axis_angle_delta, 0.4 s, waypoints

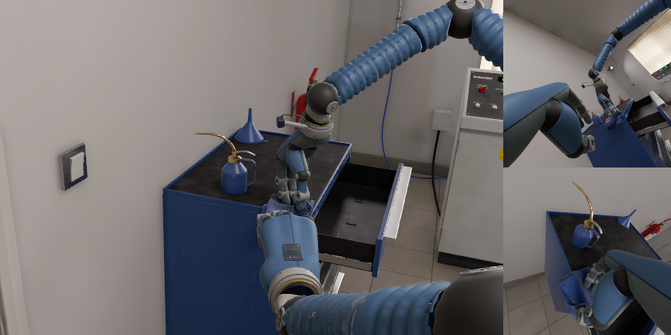R 737 -321 190, -16 22 -96, 59 -76 -27, 56, tips 27 33 198, 38 115 200, 7 116 200, -22 116 194. L 649 74 247, 32 -70 -64, -27 58 -77, 35, tips 26 -45 198, 37 -105 200, 7 -105 199, -22 -106 194. Camera 411 1042 840, 30 -88 -37, -94 -33 4

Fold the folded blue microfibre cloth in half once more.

right position: 0.4 -1.0 -0.3; rotation: 0.13 0.18 -0.97 2.3; gripper: 5.6; thumb: 0.0 -0.1 0.0; index: 0.0 0.1 0.0; middle: 0.0 0.0 0.0
left position: 0.0 0.0 0.0; gripper: 3.4; thumb: 0.0 0.0 0.0; index: 0.0 0.0 0.0
